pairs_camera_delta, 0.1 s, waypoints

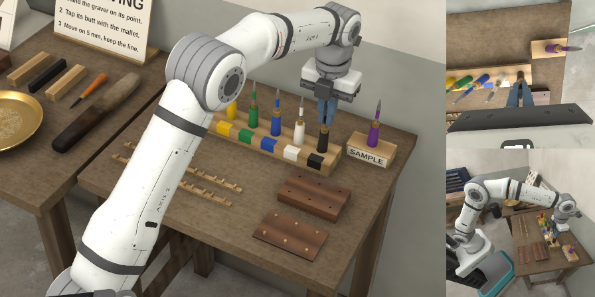R 214 -66 1415, 1 74 68, 87 33 -37, 6. Base. Camera 1039, -1 -74 -68

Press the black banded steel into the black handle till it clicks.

position x=+0 y=+2 z=+1 rotation rx=+0.0 ry=+0.1 rz=+0.3 grip=-6 | base forward=-1 left=+0 turn_left=+0.0
